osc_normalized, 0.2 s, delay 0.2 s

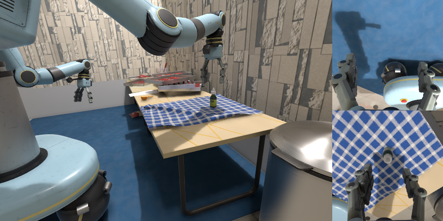R 565 -528 455, 1 1 -100, 1 -100 -1, 57. L 466 241 332, -24 0 -97, 0 -100 0, 104. Camera -158 -704 582, 82 47 -32, 48 -88 -7

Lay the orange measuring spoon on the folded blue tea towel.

[0.010, 0.161, -0.012, 0.013, -0.006, -0.001, -0.10, 0.000, 0.000, 0.000, 0.000, 0.000, 0.000, -1.00]
